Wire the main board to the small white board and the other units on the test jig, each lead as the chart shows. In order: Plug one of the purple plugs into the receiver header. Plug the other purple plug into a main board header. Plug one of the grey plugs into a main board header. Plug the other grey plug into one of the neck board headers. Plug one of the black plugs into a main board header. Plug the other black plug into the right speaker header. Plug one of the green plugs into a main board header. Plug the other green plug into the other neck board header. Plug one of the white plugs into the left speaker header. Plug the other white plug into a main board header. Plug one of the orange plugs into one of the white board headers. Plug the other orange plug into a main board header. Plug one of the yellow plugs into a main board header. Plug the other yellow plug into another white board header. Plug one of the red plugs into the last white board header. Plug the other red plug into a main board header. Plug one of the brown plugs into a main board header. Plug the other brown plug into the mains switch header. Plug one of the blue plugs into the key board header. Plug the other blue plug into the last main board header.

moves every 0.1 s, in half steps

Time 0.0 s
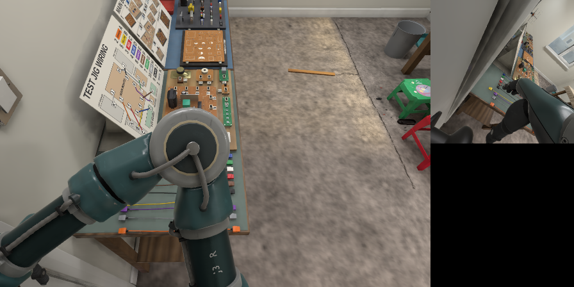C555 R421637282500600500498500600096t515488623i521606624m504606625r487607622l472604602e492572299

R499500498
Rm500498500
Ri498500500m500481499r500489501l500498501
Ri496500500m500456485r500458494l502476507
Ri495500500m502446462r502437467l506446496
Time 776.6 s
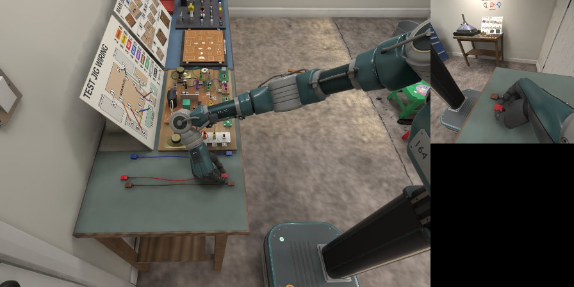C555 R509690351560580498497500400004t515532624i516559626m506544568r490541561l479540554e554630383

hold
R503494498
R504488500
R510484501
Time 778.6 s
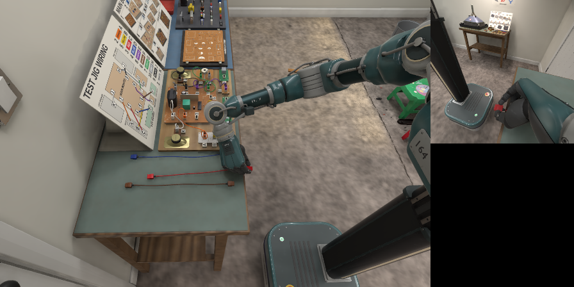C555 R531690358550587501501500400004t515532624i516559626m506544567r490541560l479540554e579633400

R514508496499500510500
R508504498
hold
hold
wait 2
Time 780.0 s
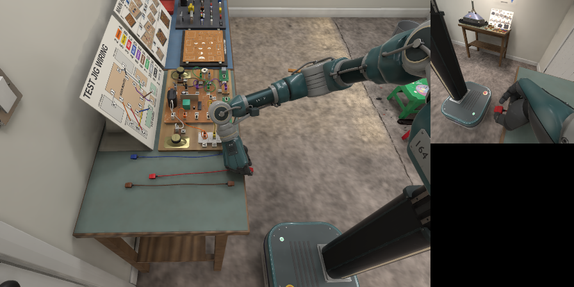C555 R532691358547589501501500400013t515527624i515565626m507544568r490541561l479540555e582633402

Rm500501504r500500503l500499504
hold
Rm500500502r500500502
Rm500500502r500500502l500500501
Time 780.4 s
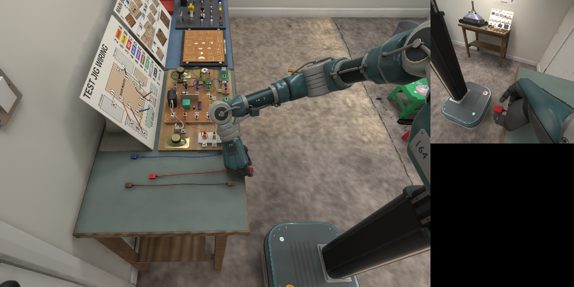C555 R532691358547589501501500400015t515526624i515567626m507544572r490541564l479539559e582633402

hold
Rm500500502r500499501
Rr500499501
Rm500499501
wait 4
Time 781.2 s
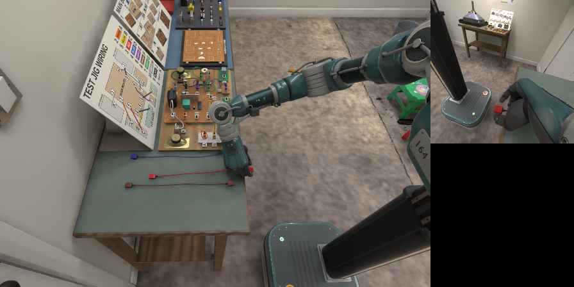C555 R532691358547589501501500400014t515526624i515567626m507543574r490540566l479539559e582633402

R502502499500498500500
R500506500503496501500
R499508498503494501500
R499508498503492501500
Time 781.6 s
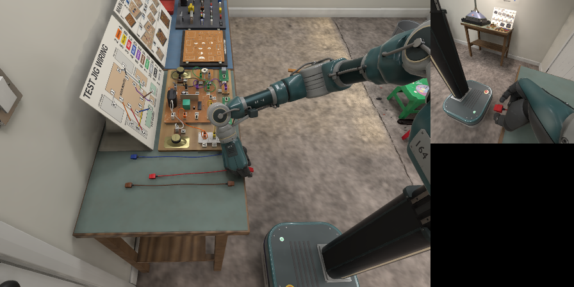C555 R532693358546589503505501400014t515526624i515567626m507543574r490540566l479539559e581633401

R500506500
R502502499501498502500
R502500499
hold
hold
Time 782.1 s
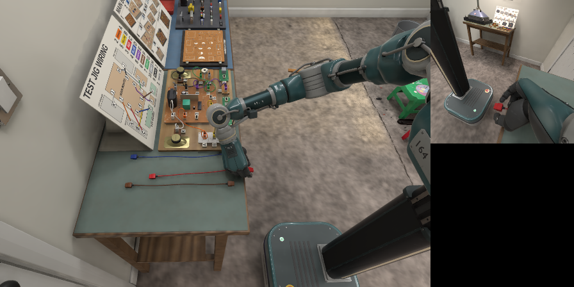C555 R532694358546589505507502400014t515526624i515567626m507543574r490540566l479539559e580633401

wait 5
Rt500505500i500494500
hold
Ri500493499
Rt500504500i500493499
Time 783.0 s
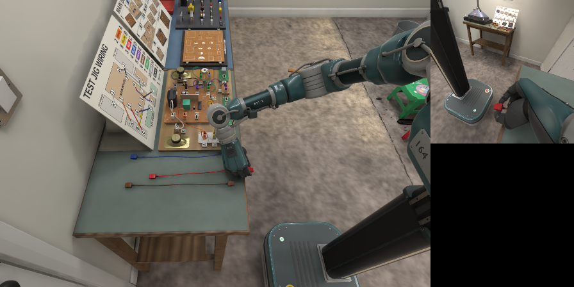C555 R532694358546589505506502400007t515530624i515561626m507543574r490540566l479539559e580633401

Rt500504500i501494500
Rt500501500i500499500
Rt501505498i501495498m500500499r500500499l500500499
Rt501510497i501491496m500500497r500500497l501500497
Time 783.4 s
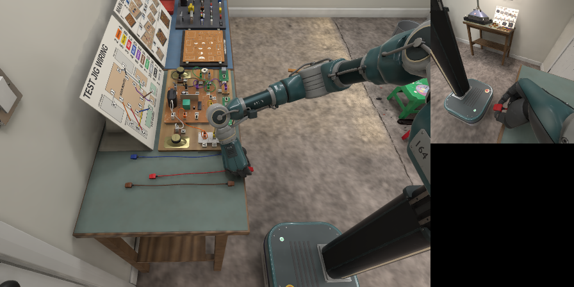C555 R532694358546589505506502400005t515531624i516559626m507543574r490540566l478539559e580633401

hold
Rt501510497i501491497m500500497r500500497l501501497
Rm500500497r500500497
Rm500500497r500500497l500500498
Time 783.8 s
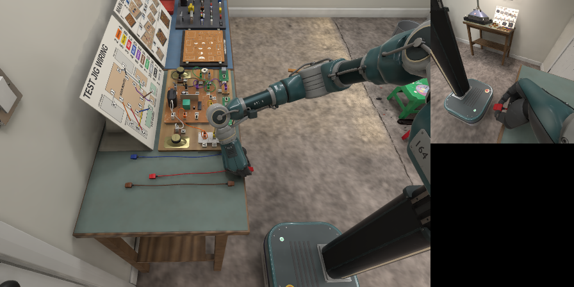C555 R532694358546589505506502400004t515532624i516558625m507544570r490540562l479540555e580633401

Rm500500497r500500497l500500498
Rt501513497i502487496m500500497r500500497l500500498
Rt501513496i502486495m500500497l500501498
Rt501514496m500500497r500501498l500501498
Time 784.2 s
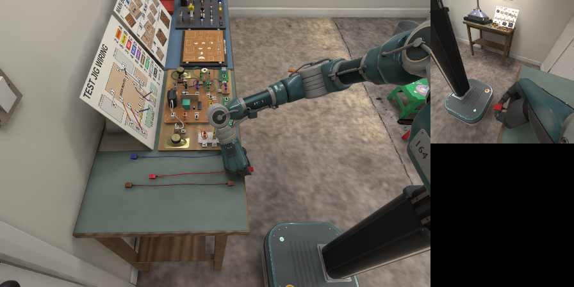C555 R532694358546589505506502400004t515532624i516558625m507544566r491540558l479540553e580633401

Rm500500497
hold
Rt502514496m500501498r499501499l500501499
hold
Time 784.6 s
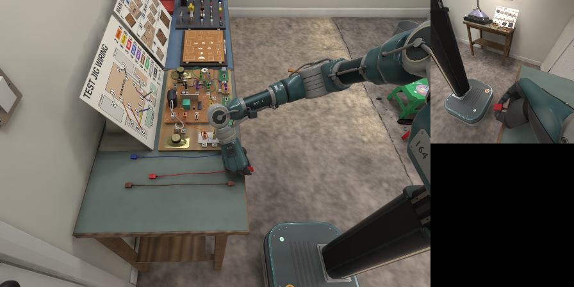C555 R532694358546589505506502400004t515532624i516558625m507544563r490541557l478542551e580633401

hold
Rr500502499e500506493
Re508520477
Re512530465
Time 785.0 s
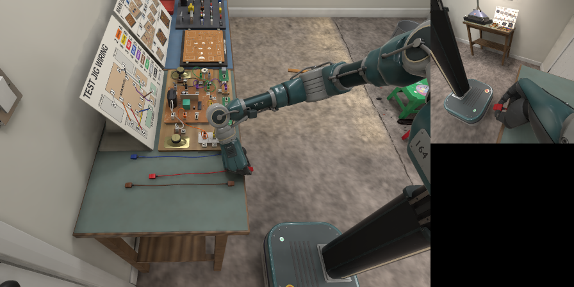C555 R532694358546589505506502400004t515532624i516558625m507545563r490543556l478542551e581635398

Re512532461
Re509530460
Re505524465
hold
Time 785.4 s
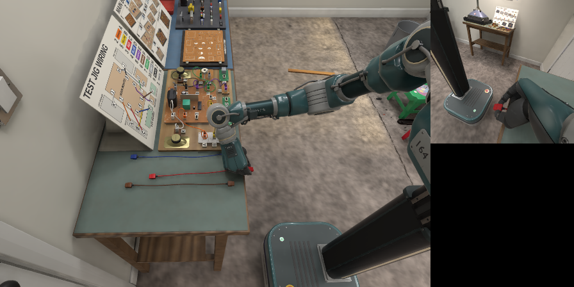C555 R532694358546589504506502400004t515532624i516558625m507545563r490543556l478542551e584641390

hold
hold
R502492499
R499486498499500503500e498492513
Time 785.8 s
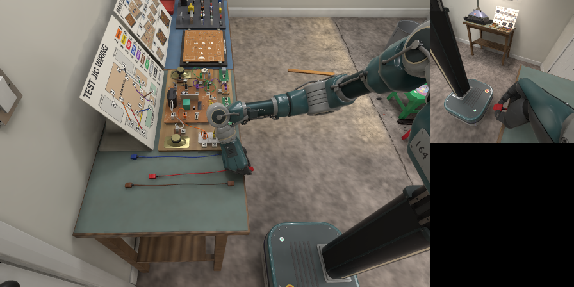C555 R532693358545589505506502400004t515532624i516558625m507545563r490543556l478542551e584641390

R496480498e496484525
R496472498499502503500e495480531
R495464499499502505500e496476533
R492460498499502505500e493472536
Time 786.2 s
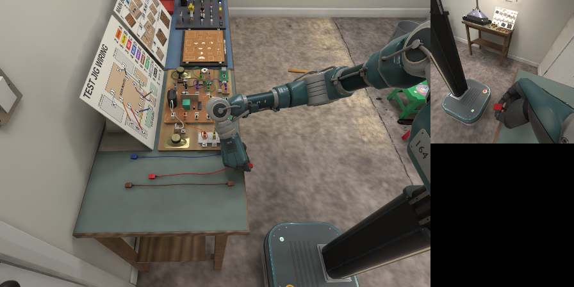C555 R530686358542591504506501400004t515532624i516558625m507545563r490543556l478542551e583637396

R490452499499502505500e490472536
R486446499499502505500e489470534
R482440497498502508500e484466532
R477436497498502508500
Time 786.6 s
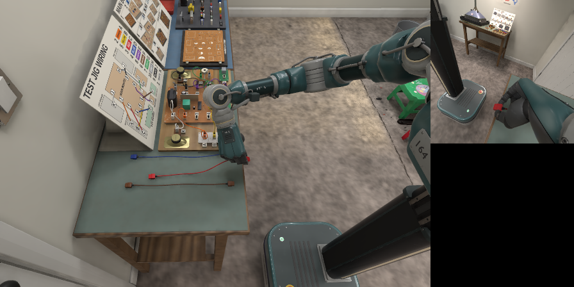C555 R526674358537593502504501400004t515532624i516558625m507545563r490543556l478542551e581630403

R472434495500502507500
R466434494500502507500e472476512
R466436494498502508500e469466518
R467438496498502508500
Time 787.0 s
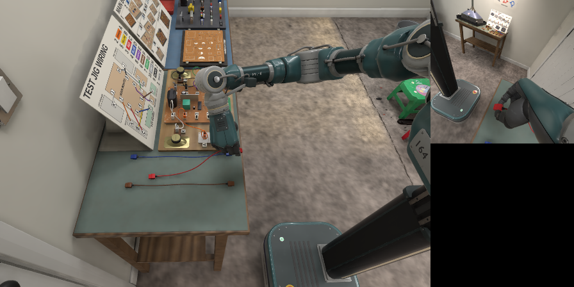C555 R518660357532595501503500400004t515532624i516558625m507545563r490543556l478542551e575625407

R465440495501502509500
R461440492501500509500e463474503
R458442492501500509500e460466507
R458444494501502509500
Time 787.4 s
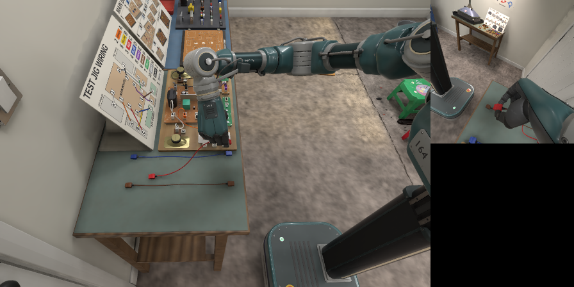C555 R509648356526597501502501400004t515532624i516558625m507545563r490543556l478542551e567619408

R456446495499500510500
R455444494499500510500
R453446495499500510500e459466496
R451448496500500512500
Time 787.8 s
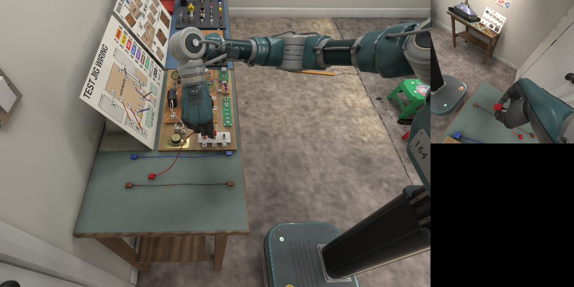C555 R498636356518598500502500400004t515532624i516558625m507545563r490543556l478542551e558613406

R451450496500500512500
R454450492500500512500
R454450492501500513500
R458450494501500513500
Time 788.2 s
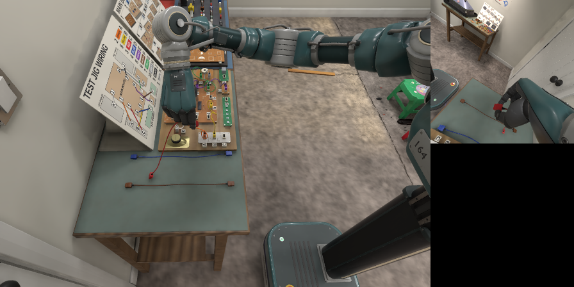C555 R487625355509600500502500400004t515532624i516558625m507545563r490543556l478542551e550608403

R466452497499500514500
R475454496500500516500
R489456497500500516500
R501460497500500516500
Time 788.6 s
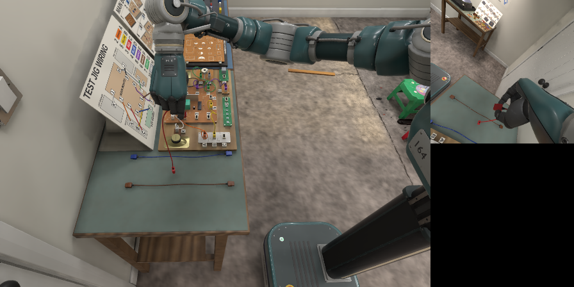C555 R481616355498600500502500400004t515532624i516558625m507545563r490543556l478542551e546603402

R513466499500500516500
R526470501500500516500
R539476503499500514500
R550480503499500514500
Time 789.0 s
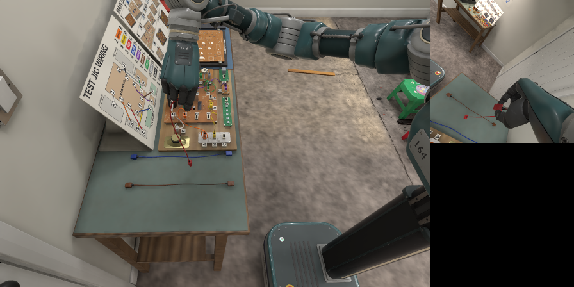C555 R487610355486599500502500400004t515532624i516558625m507545563r490543556l478542551e551603407

R561488506499500514500
R569494511499500514500
R572502516500500512500
R573506518499500510500
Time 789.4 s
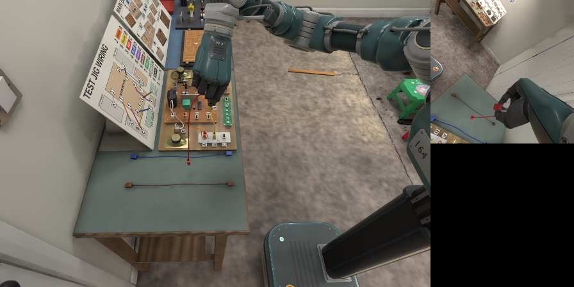C555 R501609358476597500502500400004t515532624i516558625m507545563r490543556l478542551e565603417

R571504519500500512500
R569504520500500512500e595478544
R565504520499500510500
R561504518501500509500e587480526
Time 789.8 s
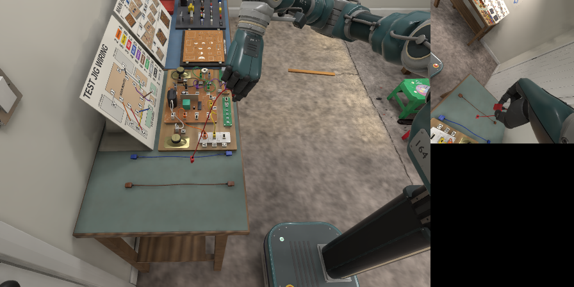C555 R514610363468595500502500400004t515532624i516558625m507545563r490543556l478542551e586598426

R557506515502498511500
R557512518500498512500
R559516526500500512500
R560520532500500512500
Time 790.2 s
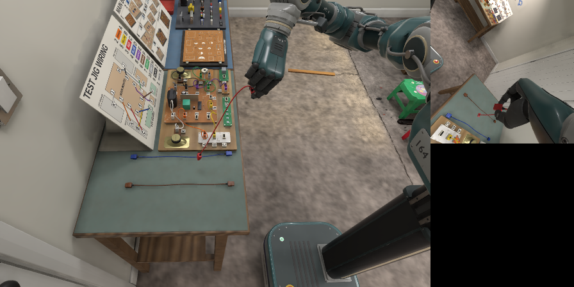C555 R527613368458591499503500400004t515532624i516558625m507545563r490543556l478542551e603607425

R558524533501500513500
R554528533501500513500
R551532533501500513500
R547536533502502515500
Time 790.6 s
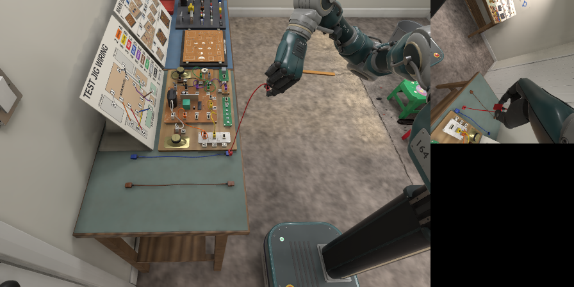C555 R539619376448586499502500400004t515532624i516558625m507545563r490543556l478542551e620624412

R541542532500500516500
R535548528499500514500
R526554522501500513500
R520558514501500513500
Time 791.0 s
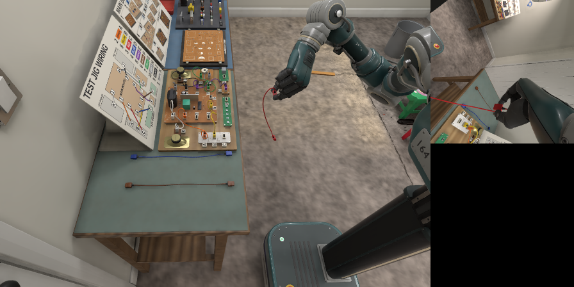C555 R545629382438579499502500400004t515532624i516558625m507545563r490543556l478542551e634633395

R514558508500500512500
R510556506502500511500
R508550502501500509500
R505544497500500507500
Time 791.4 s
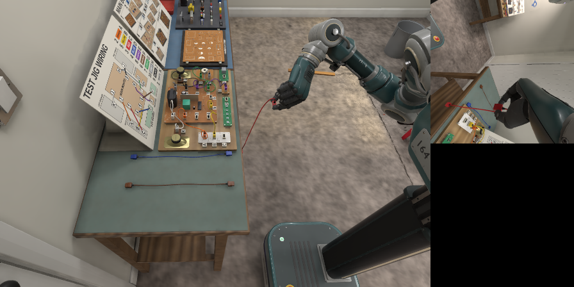C555 R547641383432573499502500400004t515532624i516558625m507545563r490543556l478542551e642637382

R501538495500500507500
R498532492
R497526490501500502500e502510476
R498520492501500502500
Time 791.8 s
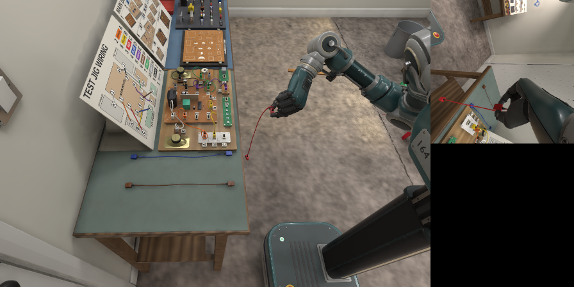C555 R547648382430571499502500400004t515532624i516558625m507545563r490543556l478542551e644639375

R499512494499500503500
R499506498
hold
hold
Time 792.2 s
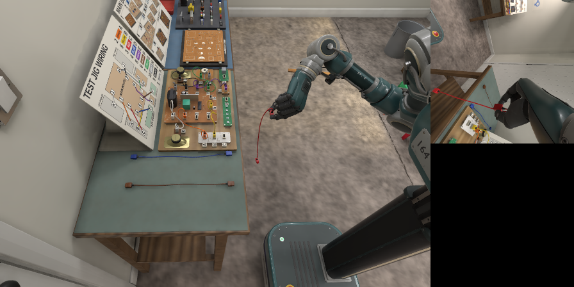C555 R547649382429570498502500400004t515532624i516558625m507545563r490543556l478542551e645640373

hold
hold
hold
hold
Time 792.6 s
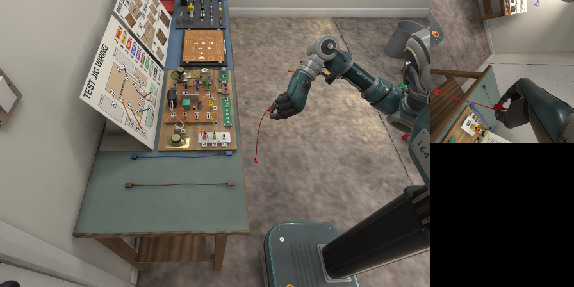C555 R547649382429571498502500400004t515532624i516558625m507545563r490543556l478542551e645640373

R499500498
hold
hold
R499500498
